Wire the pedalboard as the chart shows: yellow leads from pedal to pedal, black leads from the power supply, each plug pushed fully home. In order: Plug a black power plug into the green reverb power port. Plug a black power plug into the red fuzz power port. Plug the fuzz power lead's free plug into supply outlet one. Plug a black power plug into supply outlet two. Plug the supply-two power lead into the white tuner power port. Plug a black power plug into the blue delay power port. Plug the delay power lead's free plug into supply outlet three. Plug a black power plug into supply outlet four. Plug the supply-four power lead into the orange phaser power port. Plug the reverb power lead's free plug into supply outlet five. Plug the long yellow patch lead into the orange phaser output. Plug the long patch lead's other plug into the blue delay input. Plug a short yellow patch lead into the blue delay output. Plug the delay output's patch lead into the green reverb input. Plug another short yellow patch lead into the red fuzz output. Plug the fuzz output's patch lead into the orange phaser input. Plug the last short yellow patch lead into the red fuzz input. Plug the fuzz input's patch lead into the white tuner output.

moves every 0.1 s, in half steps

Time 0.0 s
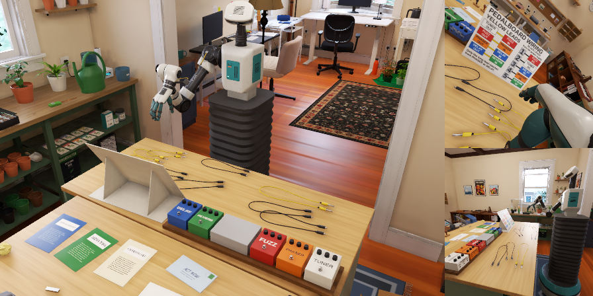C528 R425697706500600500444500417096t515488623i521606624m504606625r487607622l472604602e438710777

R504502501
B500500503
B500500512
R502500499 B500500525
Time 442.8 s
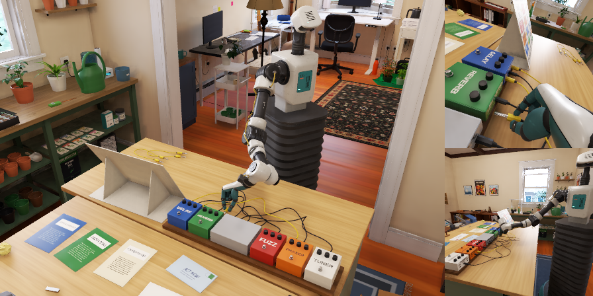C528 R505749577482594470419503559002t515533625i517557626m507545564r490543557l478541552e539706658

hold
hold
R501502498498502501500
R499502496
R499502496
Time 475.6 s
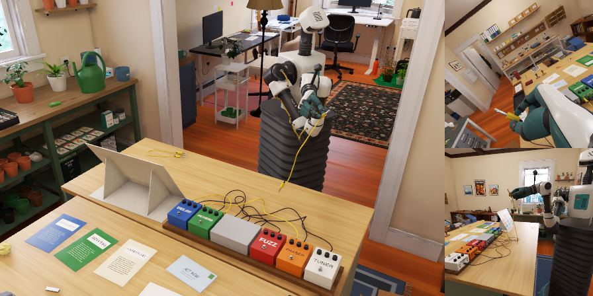C528 R598646586550536421415500447002t516534625i516558625m507544564r490542557l479541552e606706661

B547531509
B544529508
B541527508
B537524507
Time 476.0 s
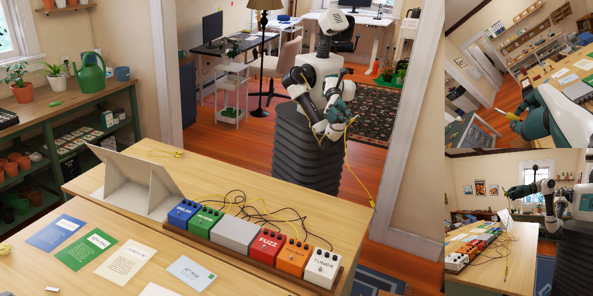C528 R618646576551536422416500445002t516534625i516558625m507544564r490542557l479541552e627706650

B533522506
B529519505
B524516505
B519512504
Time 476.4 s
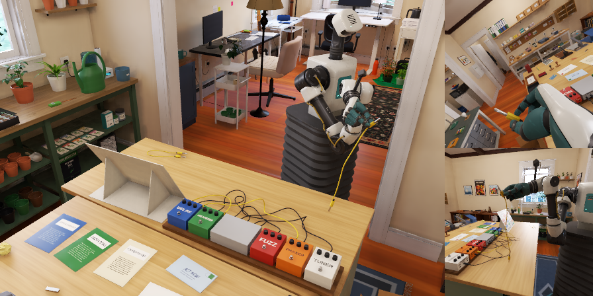C528 R636646568553536423418499443001t516534625i516558625m507544564r490542557l479541552e641706643

B514510503
B509506501
hold
hold
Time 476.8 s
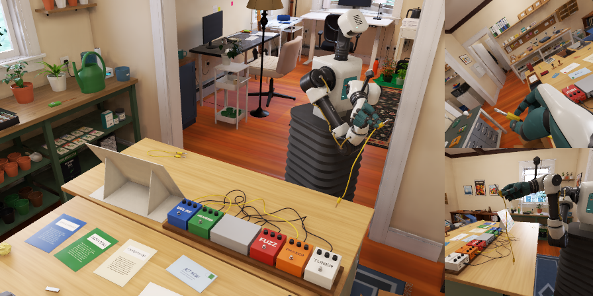C528 R641646566553536423418499443001t516534625i516558625m507544564r490542557l479541552e645706641

hold
hold
hold
hold
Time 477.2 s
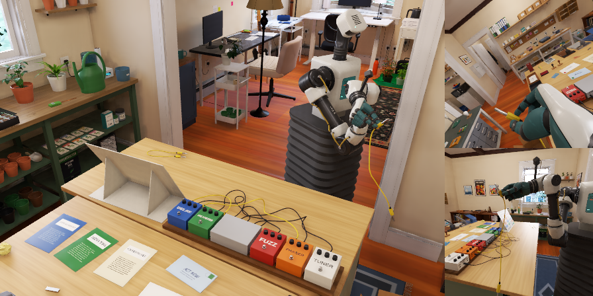C528 R640646566553536423418500443001t516534625i516558625m507544564r490542557l479541552e646706641

hold
hold
hold
hold
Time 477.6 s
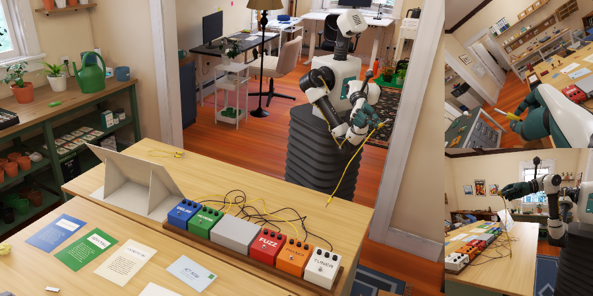C528 R640646566553536423418500443001t516534625i516558625m507544564r490542557l479541552e646706641

hold
hold
hold
hold
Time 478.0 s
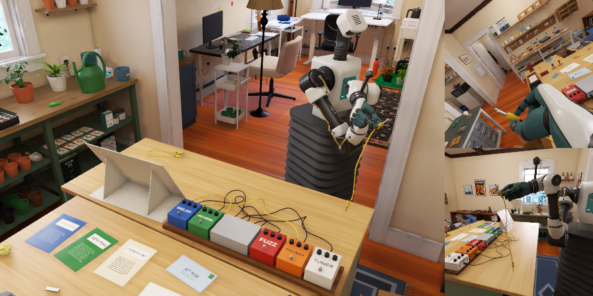C528 R640646566553536423418500443001t516534625i516558625m507544564r490542557l479541552e646706641

hold
hold
hold
hold
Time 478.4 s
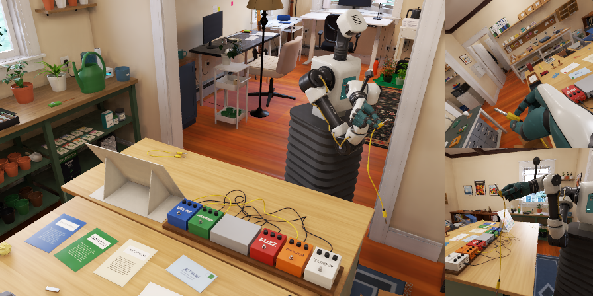C528 R640646566553536423418500443001t516534625i516558625m507544564r490542557l479541552e646706641

hold
hold
hold
hold
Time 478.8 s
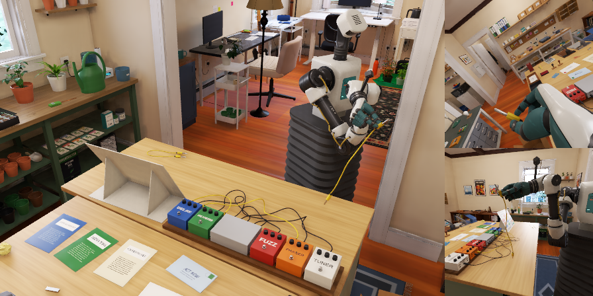C528 R640646566553536423418500443001t516534625i516558625m507544564r490542557l479541552e646706641

hold
hold
hold
hold
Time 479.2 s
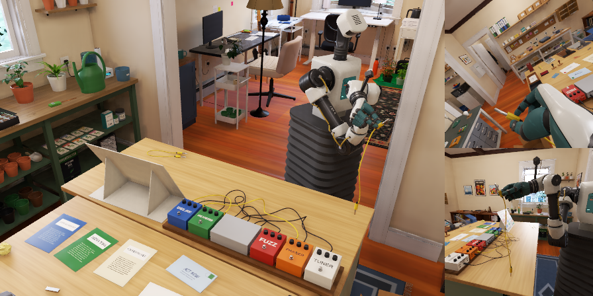C528 R640646566553536423418500443001t516534625i516558625m507544564r490542557l479541552e646706641

hold
hold
hold
hold
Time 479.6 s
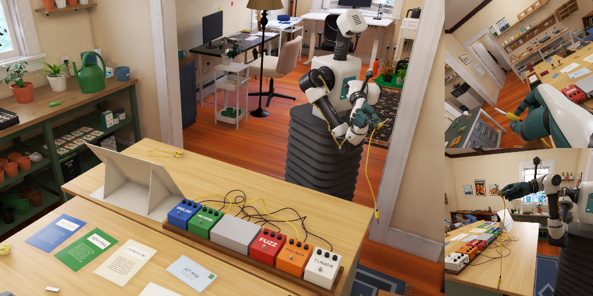C528 R640646566553536423418500443001t516534625i516558625m507544564r490542557l479541552e646706641

hold
hold
hold
Rt500508498i501491497
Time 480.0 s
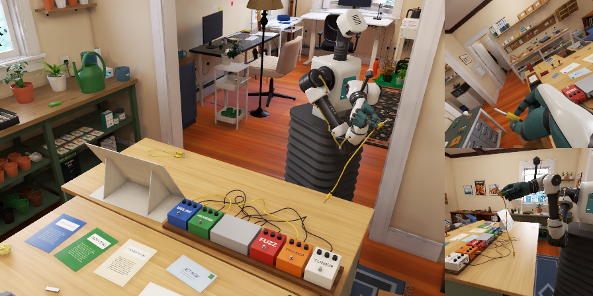C528 R640646566553536423418500443001t516534625i516558625m507544564r490542557l479541552e646706641

hold
hold
hold
hold
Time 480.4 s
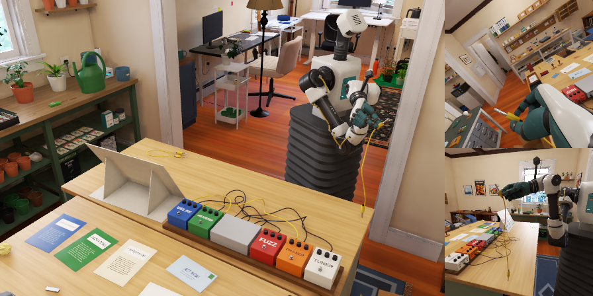C528 R640646566553536423418500443002t516534625i516557625m507544564r490542557l479541552e646706641

hold
hold
hold
hold
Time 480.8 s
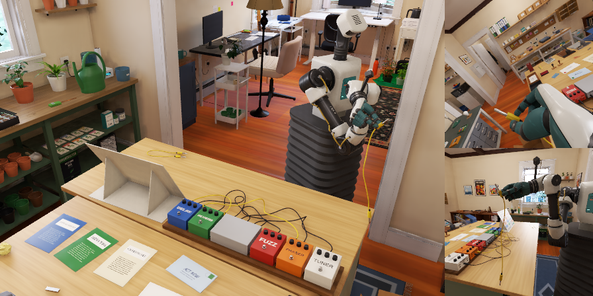C528 R640646566553536423418500443002t516534625i516557625m507544564r490542557l479541552e646706641

hold
hold
hold
hold
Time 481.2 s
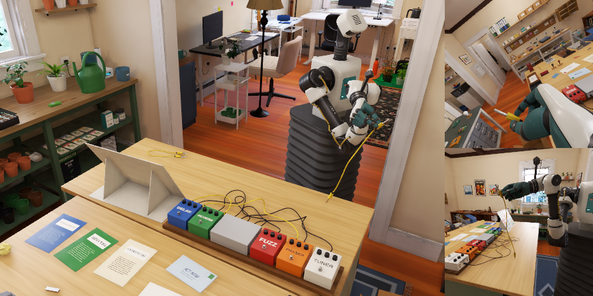C528 R640646566553536423418500443002t515534625i516557625m507544564r490542557l479541552e646706641

hold
hold
hold
hold
